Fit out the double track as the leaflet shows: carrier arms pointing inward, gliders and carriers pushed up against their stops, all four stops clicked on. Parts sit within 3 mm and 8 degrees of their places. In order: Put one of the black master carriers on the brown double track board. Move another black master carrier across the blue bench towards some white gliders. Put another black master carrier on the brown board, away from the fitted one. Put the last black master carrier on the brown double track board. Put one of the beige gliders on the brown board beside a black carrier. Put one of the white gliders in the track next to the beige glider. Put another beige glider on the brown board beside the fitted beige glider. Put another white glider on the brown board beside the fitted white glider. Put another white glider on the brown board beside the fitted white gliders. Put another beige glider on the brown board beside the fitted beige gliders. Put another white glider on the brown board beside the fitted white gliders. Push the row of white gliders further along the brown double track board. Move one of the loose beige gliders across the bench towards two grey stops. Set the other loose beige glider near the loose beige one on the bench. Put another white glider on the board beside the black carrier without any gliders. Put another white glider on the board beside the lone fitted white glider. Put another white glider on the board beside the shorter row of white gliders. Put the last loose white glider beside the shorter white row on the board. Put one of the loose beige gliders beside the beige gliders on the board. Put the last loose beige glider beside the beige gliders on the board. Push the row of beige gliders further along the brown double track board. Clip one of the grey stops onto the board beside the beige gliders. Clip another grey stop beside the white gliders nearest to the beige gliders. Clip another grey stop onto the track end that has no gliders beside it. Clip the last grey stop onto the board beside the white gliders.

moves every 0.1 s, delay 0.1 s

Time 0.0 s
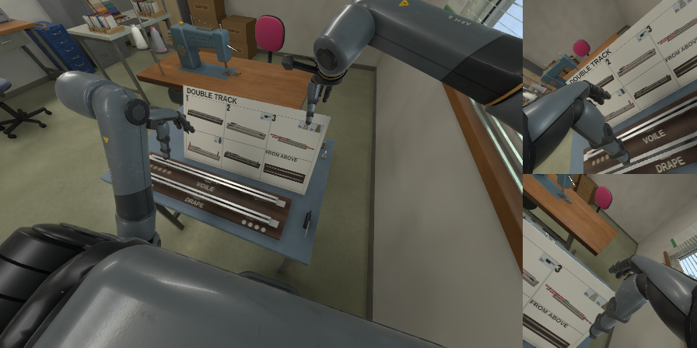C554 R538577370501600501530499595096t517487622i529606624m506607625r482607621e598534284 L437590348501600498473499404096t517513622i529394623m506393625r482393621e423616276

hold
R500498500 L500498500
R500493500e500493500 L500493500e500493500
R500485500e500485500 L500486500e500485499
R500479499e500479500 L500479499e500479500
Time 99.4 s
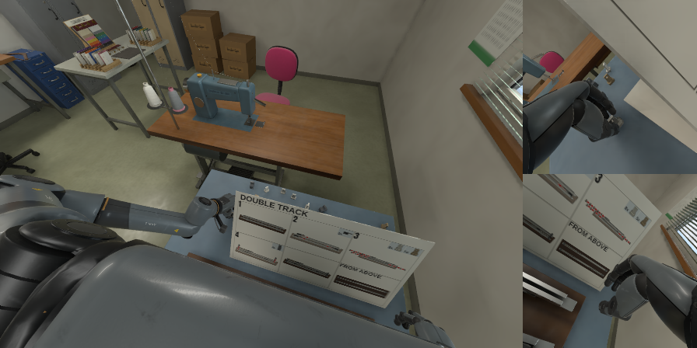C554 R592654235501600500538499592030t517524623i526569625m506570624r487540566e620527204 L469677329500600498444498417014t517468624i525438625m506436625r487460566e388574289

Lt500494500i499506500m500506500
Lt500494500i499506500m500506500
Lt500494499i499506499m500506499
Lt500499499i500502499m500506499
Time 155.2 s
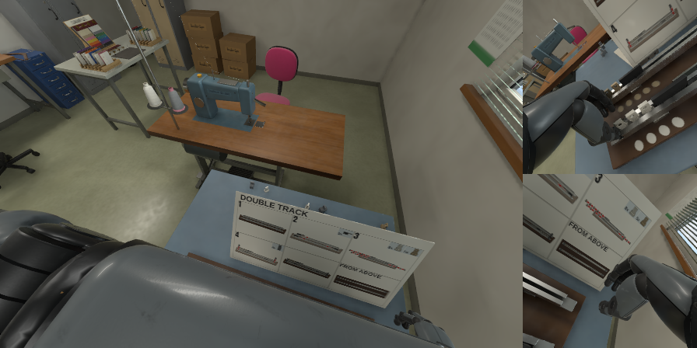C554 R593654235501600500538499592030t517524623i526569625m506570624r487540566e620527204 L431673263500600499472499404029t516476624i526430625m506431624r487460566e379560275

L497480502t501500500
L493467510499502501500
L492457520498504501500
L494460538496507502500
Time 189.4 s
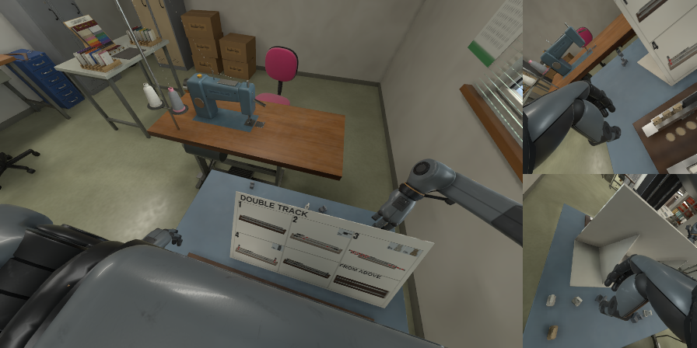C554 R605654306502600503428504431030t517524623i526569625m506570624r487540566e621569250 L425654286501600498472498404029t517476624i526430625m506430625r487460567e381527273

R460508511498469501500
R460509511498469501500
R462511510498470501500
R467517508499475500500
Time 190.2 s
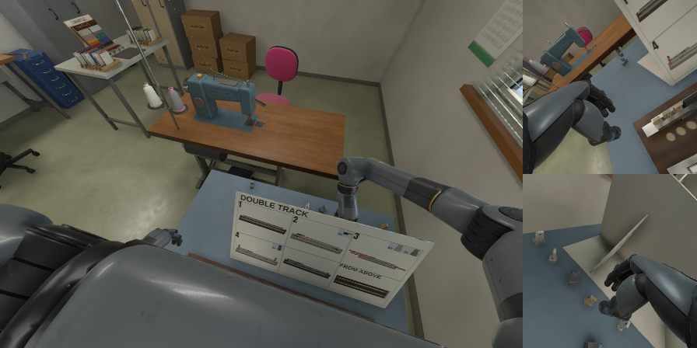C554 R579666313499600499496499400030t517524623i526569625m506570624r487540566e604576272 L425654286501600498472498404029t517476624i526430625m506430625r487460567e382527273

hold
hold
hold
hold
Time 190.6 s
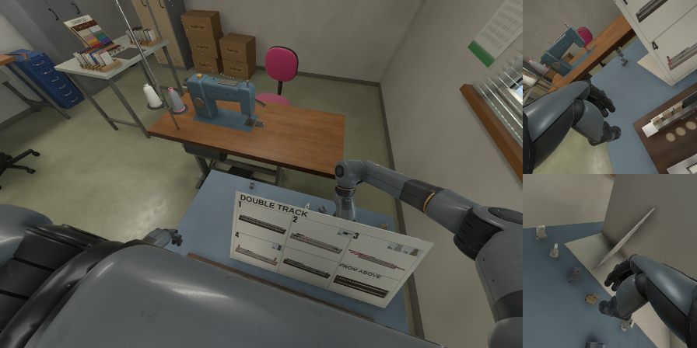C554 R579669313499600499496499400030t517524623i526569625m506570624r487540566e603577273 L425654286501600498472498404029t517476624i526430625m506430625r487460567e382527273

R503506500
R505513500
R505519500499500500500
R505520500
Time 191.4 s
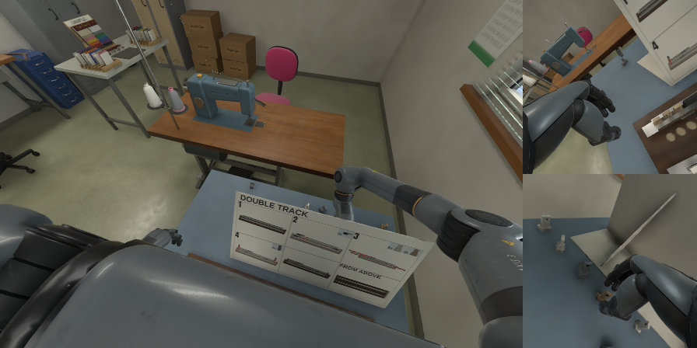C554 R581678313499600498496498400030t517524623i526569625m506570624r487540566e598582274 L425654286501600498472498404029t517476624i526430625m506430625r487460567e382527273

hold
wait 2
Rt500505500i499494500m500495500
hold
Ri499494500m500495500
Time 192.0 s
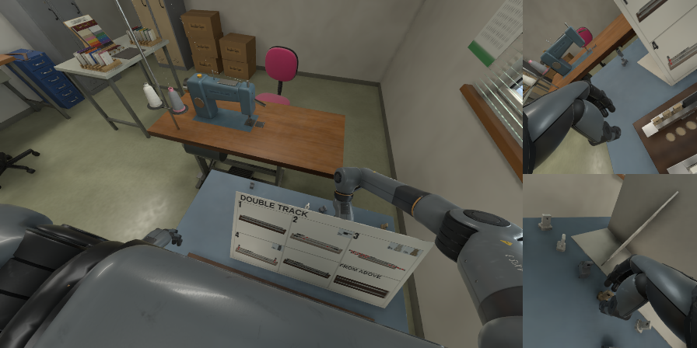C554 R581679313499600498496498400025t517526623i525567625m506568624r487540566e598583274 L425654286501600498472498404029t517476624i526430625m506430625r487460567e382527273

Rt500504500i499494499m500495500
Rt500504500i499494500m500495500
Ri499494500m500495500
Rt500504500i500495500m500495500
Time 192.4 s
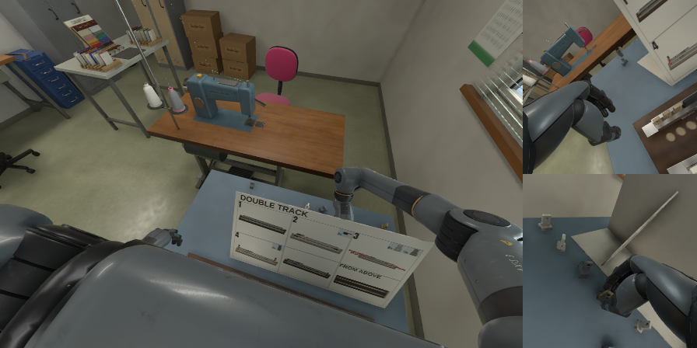C554 R581679313499600498496498400013t517531623i525559625m506561624r487540566e598583274 L425654286501600498472498404029t517476624i526430625m506430625r487460567e382527273

Rt500504500i499494500m500495500
Rt500504500i499494500m500495500
Rt500504500m500495500
Rt500501500i500497499m500497500
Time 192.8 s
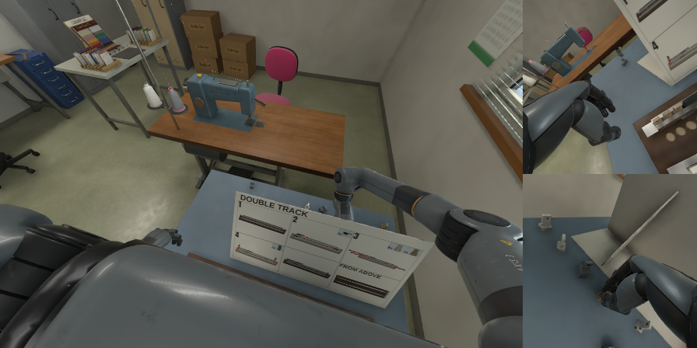C554 R581679313499600498496498400004t517534624i524553626m506555625r487540566e598583274 L425654286501600498472498404029t517476624i526430625m506430625r487460567e382527273

Rt500505498i500496498m500499499
Rt501511496i500494497m500497497r500500497
Rt502514495i499493497m500496497
R500494500r500500497
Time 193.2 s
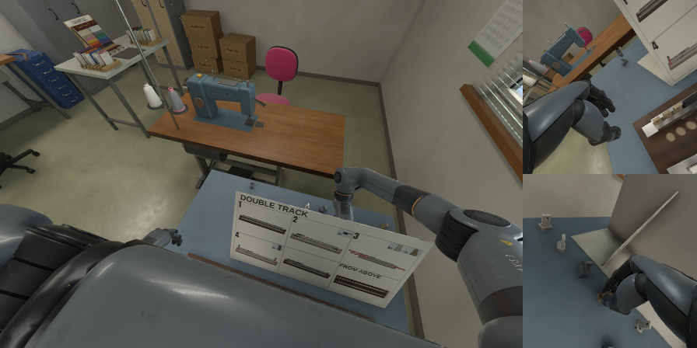C554 R581679313499600498496498400001t517536623i524552625m506554624r487540565e598583274 L425654286501600498472498404029t517476624i526430625m506430625r487460567e382527273

R501484500i499492497m500495498r500500497
R501469500r500500497
R499453500500501501500r500500497
R500442502496505502500
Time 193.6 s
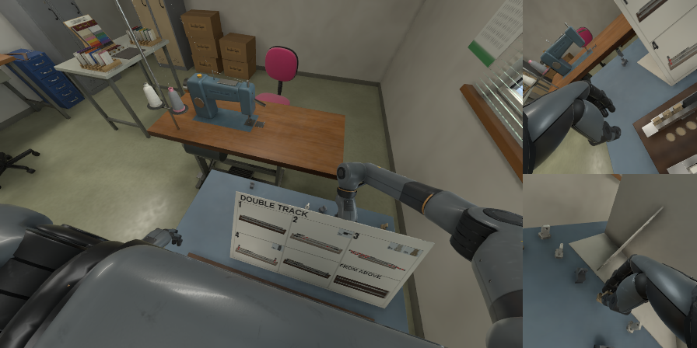C554 R581669313499600499496499400001t517536623i524552625m506554624r487540561e602579273 L425654286501600498472498404029t517476624i526430625m506430625r487460567e382527273

R503435506492512503500r500501497
R505434511488519505500
R505434515485524507500e500476510
R500437518485527508500r500501498e497471514
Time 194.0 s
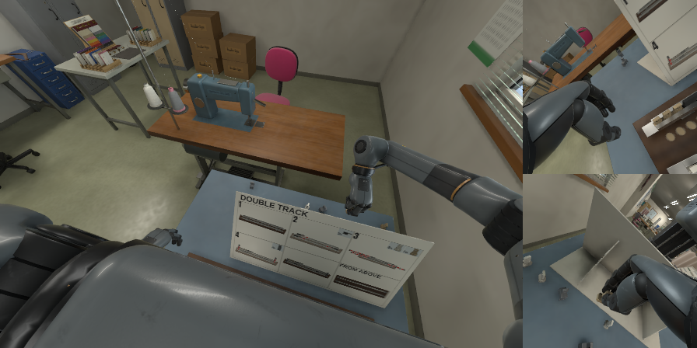C554 R582641315492599488476486404001t517536623i524552625m506554624r487541558e608569272 L425654286501600498472498404029t517476624i526430625m506430625r487460567e382527273

R492441520487529508500e497478510
R479451521489530506500e496491507
R464461524491532503500
R451473525493531500500
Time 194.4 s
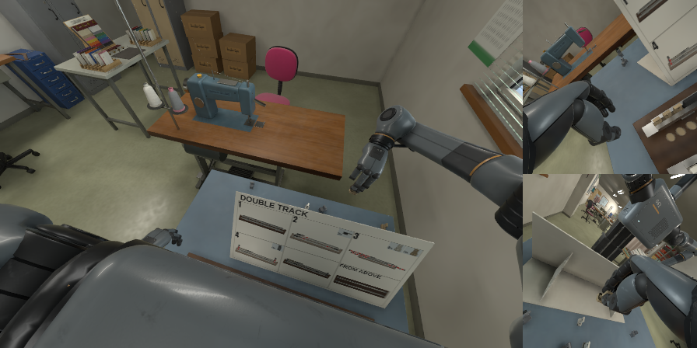C554 R574617324475594477441467426001t517536623i524552625m506554624r486542556e607560276 L425654286501600498472498404029t517476624i526430625m506430625r487460567e381527273

R442484524494529499500
R438494524495529497500
R436502523496529496500
R439513522498530495500
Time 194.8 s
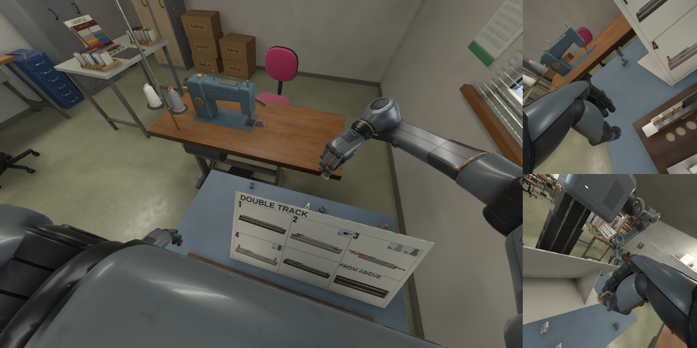C554 R549612335470594482415465461001t517536623i524552625m506554624r486542556e605561277 L425654286501600498472498404029t517476624i526430625m506430625r487460567e382527273

R443527520500531494500
R451540516502532492500
R460552512503531491500
R470558510503529490500
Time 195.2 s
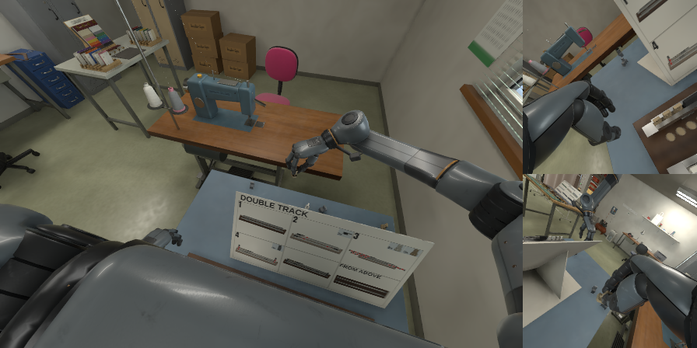C554 R525625344476597493403476502001t517536623i524552625m506554624r486542556e603566278 L425654286501600498472498404029t517476624i526430625m506430625r487460567e382527273

R476560509503528489500
R480562509503525489500
R483565508502521491500
R487562505501514494500
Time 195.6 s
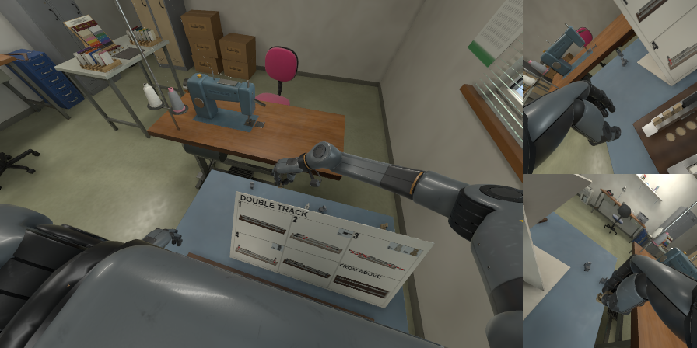C554 R516651350491600502408491538000t517536623i524552625m506554624r486542556e598571280 L425654286501600498472498404029t517476624i526430625m506430625r487460567e381527273

R493556501501507497500
R497545499
R500531499
R500518500
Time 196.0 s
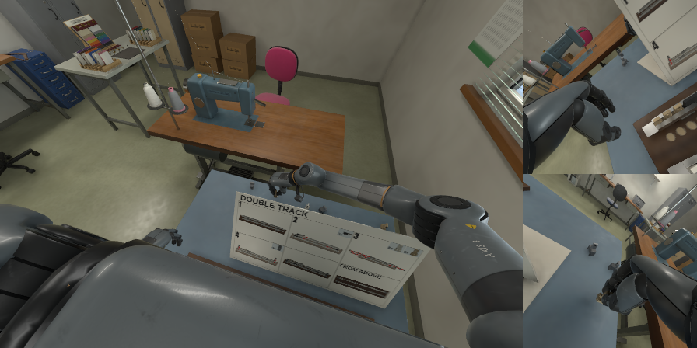C554 R513673351495600503412494547000t517536623i524552625m506554624r486542556e589582281 L425654286501600498472498404029t517476624i526430625m506430625r487460567e382527273

hold
R500502500
R500500500
hold
hold
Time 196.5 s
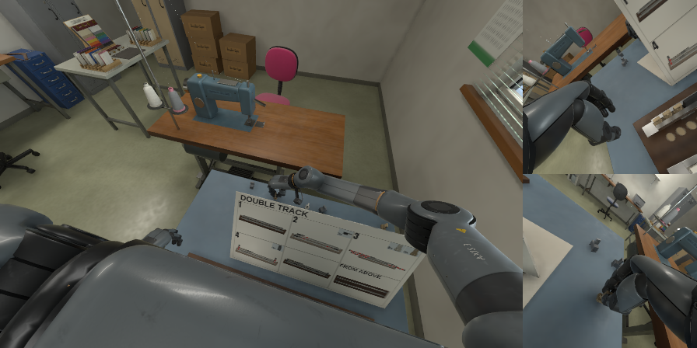C554 R514676351495600504412494547000t517536623i524552625m506554624r486542556e586586280 L425654286501600498472498404029t517476624i526430625m506430625r487460567e382527273

R500501500
R499504500500501500500
R499506499500502501500
R500507499
R500506500500501501500
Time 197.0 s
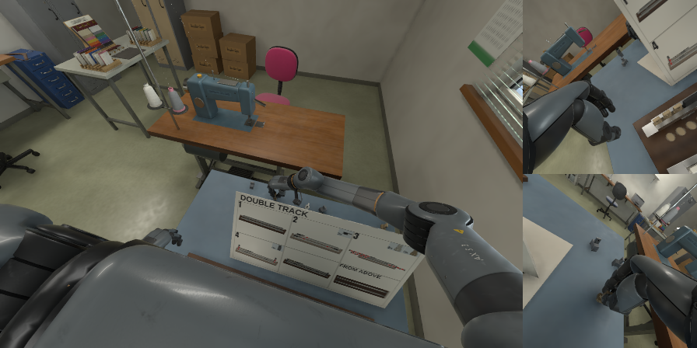C554 R513677351494600504412493548000t517536623i524552625m506554624r486542556e586587280 L425654286501600498472498404029t517476624i526430625m506430625r487460567e382527273

R500504500
R500500500
hold
hold
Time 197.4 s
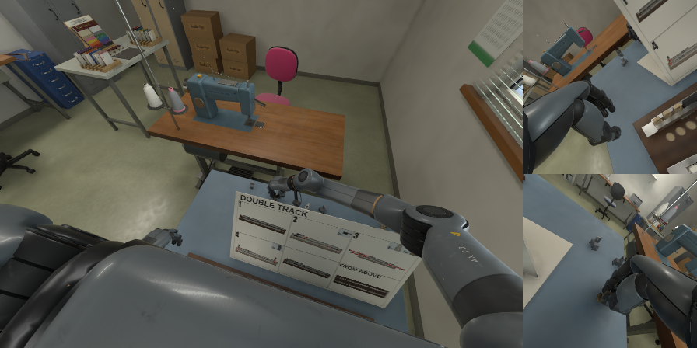C554 R513679351493600504413493549000t517536623i524552625m506554624r486542556e585588279 L425654286501600498472498404029t517476624i526430625m506430625r487460567e382527273

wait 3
Rt502510497i499493497m500496498r500501500
Rt501504499i500497499m500498499
Rt500499500i500501500m500501500r500499500
Rt500499500i500501500r500499500
Rt500498500i500502500m500502500
Rt500498500i500502500m500502500
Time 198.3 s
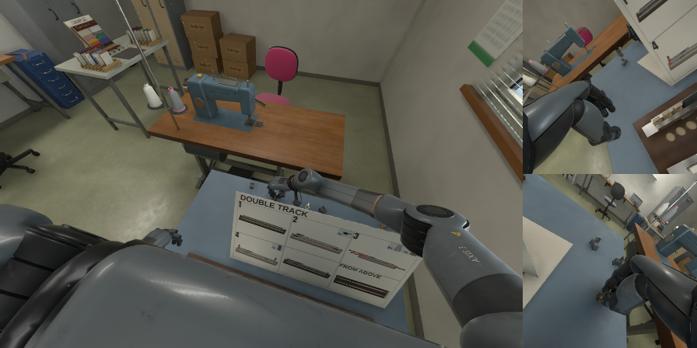C554 R513679351494600504413493549004t517534623i524554625m506556624r487542556e585588279 L425654286501600498472498404029t517476624i526430625m506430625r487460567e382527273

Rt500496500i500505500m500506500r500500501
R500500500t500490500i501514500m500511500r500499505
Rt500490500i501514500m500512500r500500506
Rt500494501r500499505
Rr500499505
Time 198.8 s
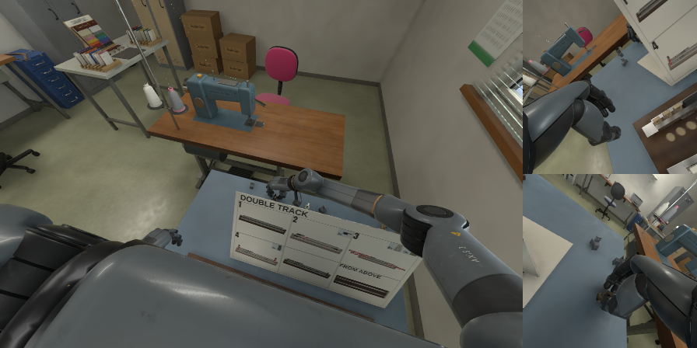C554 R513679351494600504413493549026t517525623i525567625m506567624r487541561e585588279 L425654286501600498472498404029t517476624i526430625m506430625r487460567e382527273

Rr500499504
R500499500r500500503
R500491500r500500502
R501481499
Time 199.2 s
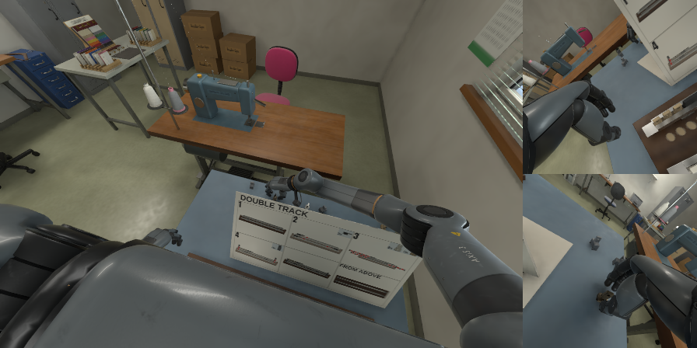C554 R513678351494600504413493549029t517524624i526570625m506570624r487540566e586587279 L425654286501600498472498404029t517476624i526430625m506430625r487460567e382527273

R512471497
R526466493500499500500
R545475488499498499500
R559490483
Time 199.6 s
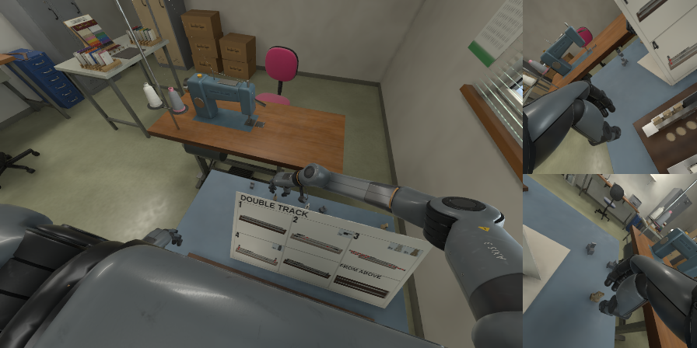C554 R518668349494600504413493548029t517524624i526570625m506570624r487540567e595579279 L425654286501600498472498404029t517476624i526430625m506430625r487460567e382527273

R566499481499498499500
R567501480
R566501481499498499500
R566501482499498499500
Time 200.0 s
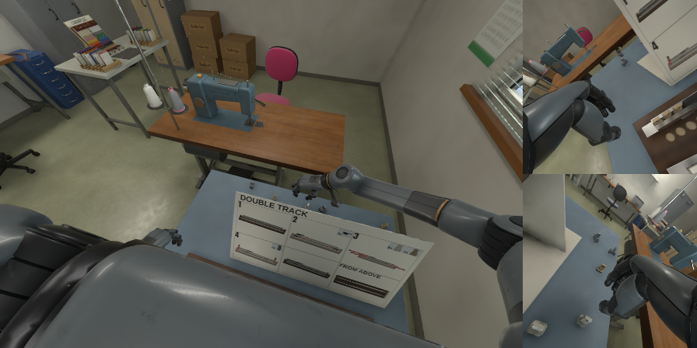C554 R548665341496600503411494546029t517524624i526570625m506570624r487540567e612575262 L425654286501600498472498404029t517476624i526430625m506430625r487460567e381527273

R566500483499498499500
R564501483499498499500
R564501482499498499500
R566500481499498499500
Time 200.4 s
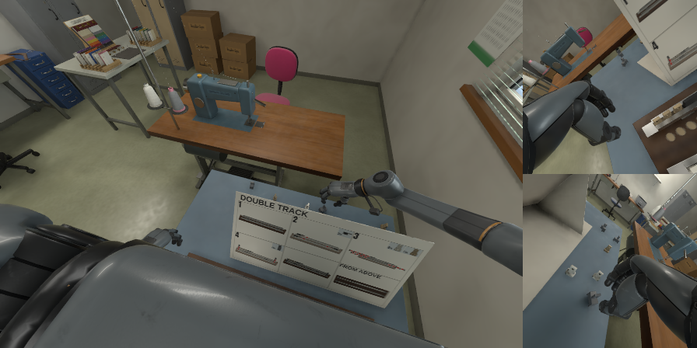C554 R576665333497600503410496543029t517524624i526570625m506570624r487540567e619573250 L425654286501600498472498404029t517476624i526430625m506430625r487460567e381527273

R567500480
R566500480499499499500
R565500480499498499500
R564500481500498498500
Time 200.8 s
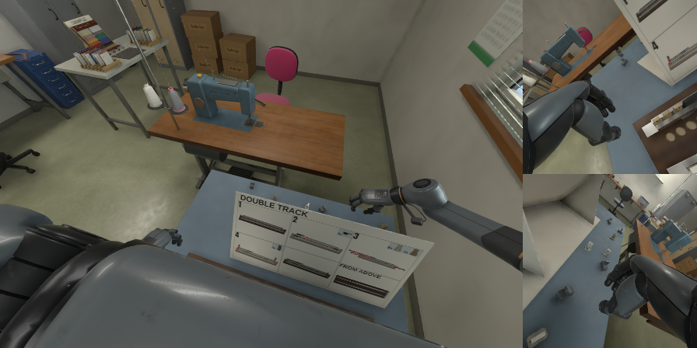C554 R605665324498600502409497541029t517524624i526570625m506570624r487540567e621572244 L425654286501600498472498404029t517476624i526430625m506430625r487460567e381527273

R557502482
R548505486499499499500
R531509492
R514513497500499499500
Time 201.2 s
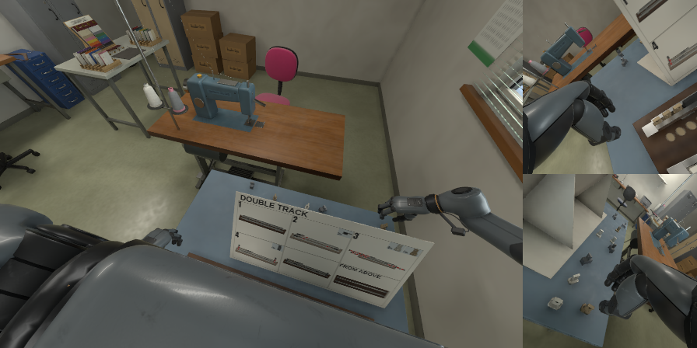C554 R626666317499600502408498539029t517524624i526570625m506570624r487540567e620574244 L425654286501600498472498404029t517476624i526430625m506430625r487460567e381527273

R504510500
R500504500
hold
hold
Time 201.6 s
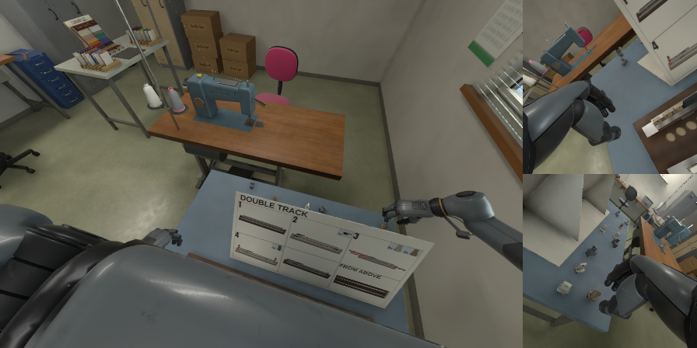C554 R630669316499600502408499538029t517524624i526570625m506570624r487540567e618578247 L425654286501600498472498404029t517476624i526430625m506430625r487460567e381527273

hold
hold
R497506499
R495512497499499500500
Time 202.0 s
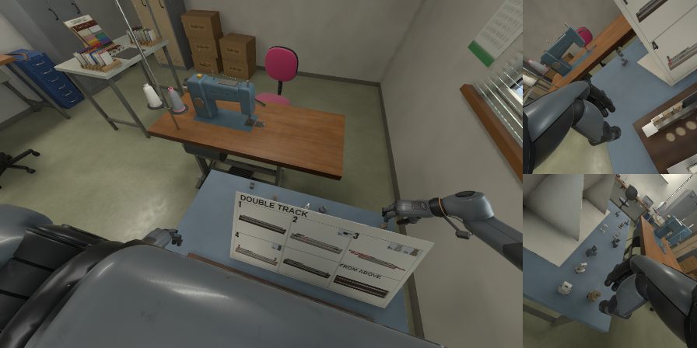C554 R630670316500600502408499539029t517524624i526570625m506570624r487540567e618578247 L425654286501600498472498404029t517476624i526430625m506430625r487460567e381527273

R494517496
R495518497
R497516498
R499510499
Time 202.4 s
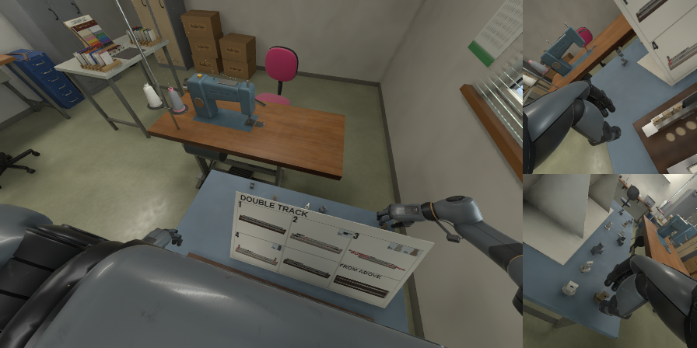C554 R628677315499600501407499538029t517524624i526570625m506570624r487540567e616582248 L425654286501600498472498404029t517476624i526430625m506430625r487460567e381527273

hold
R500501500
R499500500
hold
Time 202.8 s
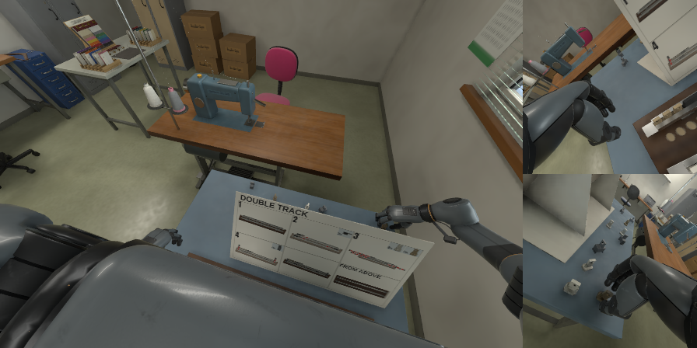C554 R627679315499600501407499538029t517524624i526570625m506570624r487540567e614584249 L425654286501600498472498404029t517476624i526430625m506430625r487460567e381527273

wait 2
Rt500507500i499494500m500496501
hold
Rt500507499i499494499m500495500
Rt500506500i499494500m500494500
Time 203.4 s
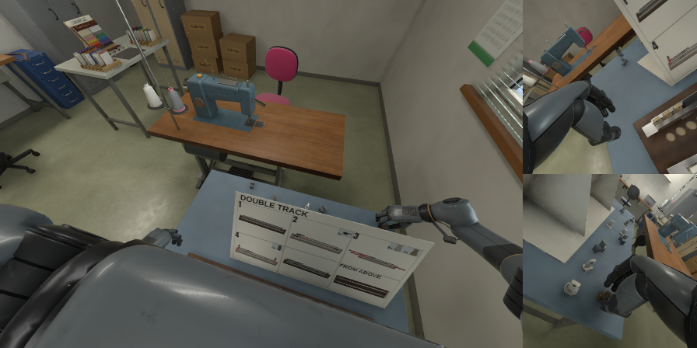C554 R627679315499600501407499538021t517529624i525566625m506567625r487540567e614584249 L425654286501600498472498404029t517476624i526430625m506430625r487460567e381527273

Rt500505500i499494500m500494500
Rt500504500m500495500
Rt500506500i499494500m500494500
Rt500506500i499494500m500494500
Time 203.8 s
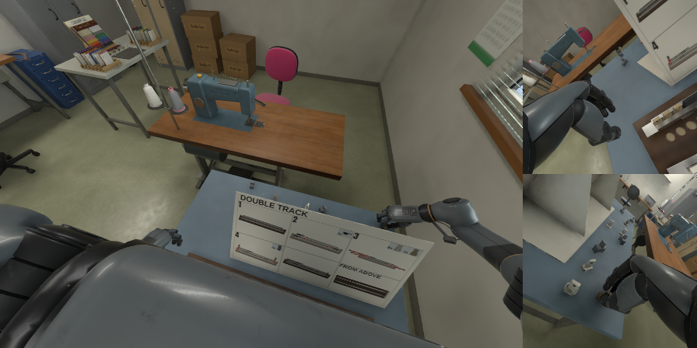C554 R627679315499600501407499538008t517535624i525558625m506560625r487540567e615584249 L425654286501600498472498404029t517476624i526430625m506430625r487460567e381527273

Rt500506500i499494500m500494500
Rt500503499i500497499m500498499
Rt501508497i500496498m500497498r500500499
Rt502513495i500494497m500495497r500500497
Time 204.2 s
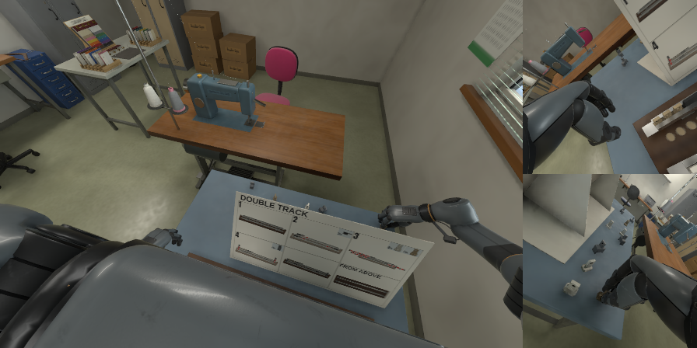C554 R627679315499600501407499538002t516537625i524555625m506556625r487540567e615584249 L425654286501600498472498404029t517476624i526430625m506430625r487460567e382527273

Rt502516494i499493497m500494497
Rt502514495r500500497
R500494500i499491497m500493497r500500497
R500484500r500500497
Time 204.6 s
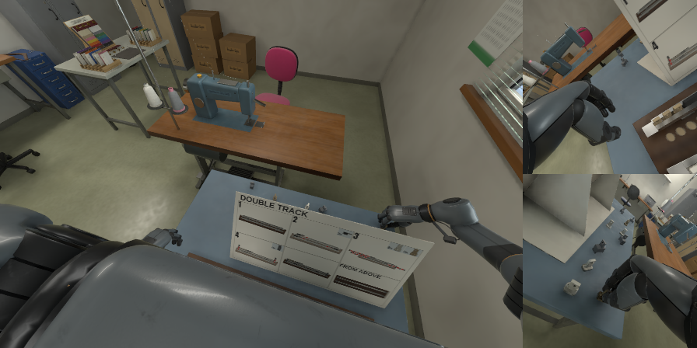C554 R627679315499600501407499538000t516539624i524555625m506556625r487540563e615583249 L425654286501600498472498404029t517476624i526430625m506430625r487460567e381527273

R500470500
R499456499500500501500r500500497
R487455500503497505500
R465465502508494510500
